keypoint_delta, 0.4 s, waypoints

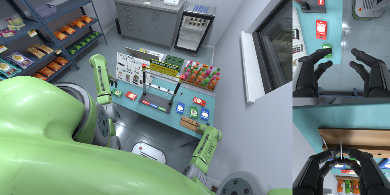R 485 863 217, 27 88 40, -90 8 43, 0, tips 18 -6 144, 18 5 143, -18 13 146, -18 -13 146. L -275 625 458, 0 100 0, -40 0 -92, 45, tips 18 31 146, 18 -30 146, -18 -30 146, -18 30 146. Base. Camera 913, 0 86 51, 100 0 0

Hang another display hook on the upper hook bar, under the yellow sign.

R499491500t500507496i500488494m500478489r500522489 L500500500502500504498500496t500500500i500500500m500500500r500499500 B500500500
